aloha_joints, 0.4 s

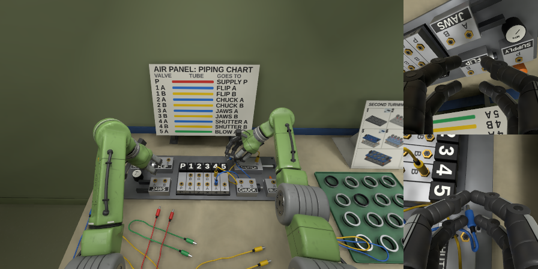R joints 8 24 44 28 78 -119 31, 633 -123 87, 4 60 -80, 99 6 10, 0, tips 19 -6 146, 18 6 146, -18 12 148, -18 -11 147. L joints 4 -27 87 57 53 -124 -73, 536 189 148, 31 -15 -94, 42 91 0, 22, tips 18 19 147, 18 -19 146, -18 -19 146, -18 19 146. Torso joints 774. Base. Head 0 46. Camera 115 0 742, 70 0 -72, 0 -100 0
[0.075, -0.466, 1.521, 0.992, 0.923, -2.160, -1.276, 0.18, 0.018, 0.019, 0.147, 0.018, -0.019, 0.146, -0.018, -0.019, 0.146, -0.018, 0.019, 0.146, 0.139, 0.413, 0.767, 0.491, 1.354, -2.082, 0.543, 0.00, 0.019, -0.006, 0.146, 0.018, 0.006, 0.146, -0.018, 0.012, 0.148, -0.018, -0.011, 0.147, 0.774, 0.000, 0.000, 0.000, 0.000, 0.798]

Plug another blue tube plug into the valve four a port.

[0.075, -0.466, 1.521, 0.993, 0.923, -2.159, -1.277, 0.18, 0.018, 0.019, 0.147, 0.018, -0.020, 0.147, -0.018, -0.020, 0.147, -0.018, 0.019, 0.146, 0.062, 0.303, 0.872, 0.611, 1.167, -2.097, 0.575, 0.00, 0.019, -0.003, 0.145, 0.018, 0.002, 0.144, -0.018, 0.004, 0.145, -0.018, -0.005, 0.144, 0.774, 0.000, 0.000, 0.000, 0.000, 0.799]
